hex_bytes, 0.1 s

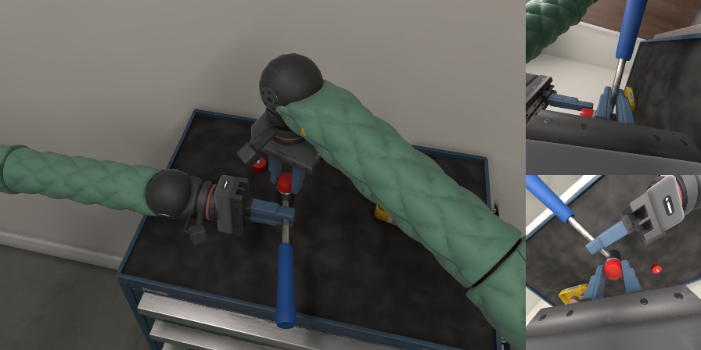R 40 651 525, 0 100 0, -85 0 53, 30. L 42 692 478, 97 1 -23, -1 100 0, 10. Camera 817, 0 77 64, 100 0 0

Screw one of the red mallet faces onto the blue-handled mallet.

800800800804804A68FFF800800800800800800FF3
